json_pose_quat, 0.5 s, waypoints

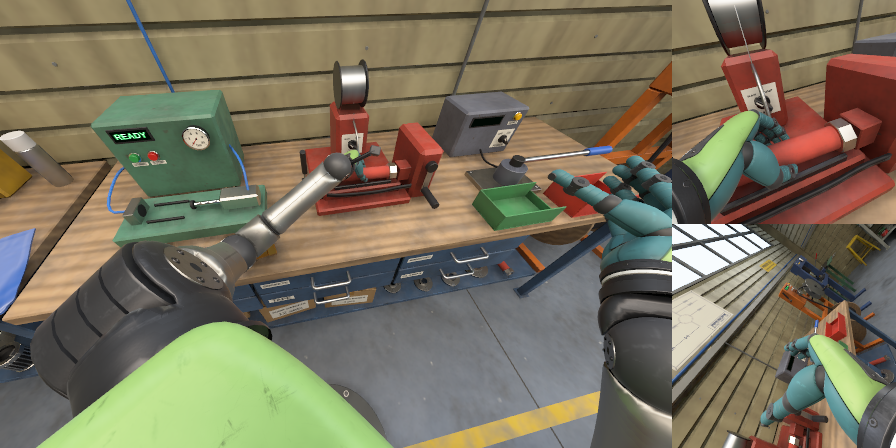R 519 -28 1267, 56 82 14, 82 -57 -2, 96, tips 15 -12 123, 21 106 124, 4 106 125, -13 107 122, -28 104 102. L 653 431 964, 53 -16 -83, -61 -76 -24, 35, tips 15 -21 124, 21 -71 125, 4 -70 125, -12 -68 122, -28 -69 109. Camera 107 53 1449, 48 45 -75, 68 -73 0
{"right": {"position": [0.519, -0.028, 1.267], "rotation": [0.357, -0.583, -0.300, -0.665], "gripper": 0.096, "thumb": [0.015, -0.012, 0.123], "index": [0.021, 0.106, 0.124], "middle": [0.004, 0.106, 0.125], "ring": [-0.013, 0.107, 0.122], "little": [-0.028, 0.104, 0.102]}, "left": {"position": [0.653, 0.431, 0.964], "rotation": [0.021, -0.892, 0.348, -0.287], "gripper": 0.035, "thumb": [0.015, -0.021, 0.124], "index": [0.021, -0.071, 0.125], "middle": [0.004, -0.070, 0.125], "ring": [-0.012, -0.068, 0.122], "little": [-0.028, -0.069, 0.109]}}

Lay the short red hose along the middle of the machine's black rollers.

{"left": {"position": [0.646, 0.433, 0.989], "rotation": [0.020, -0.893, 0.348, -0.286], "gripper": 0.043, "thumb": [0.015, -0.015, 0.124], "index": [0.021, -0.076, 0.126], "middle": [0.004, -0.075, 0.126], "ring": [-0.012, -0.074, 0.122], "little": [-0.028, -0.075, 0.109]}}
